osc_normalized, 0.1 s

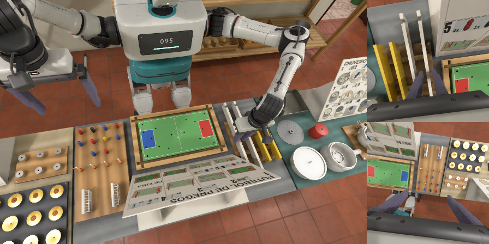R 404 -314 292, 0 0 -100, 0 -100 0, 128. L 508 242 32, -1 0 -100, 0 -100 0, 29. Base. Camera 732 -116 747, -43 18 -89, 23 97 8

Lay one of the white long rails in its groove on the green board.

[0.000, 0.000, 0.000, 0.000, 0.000, 0.000, -1.00, -0.001, -0.001, -0.024, 0.003, -0.009, 0.000, 0.59, 0.000, 0.000, 0.000]
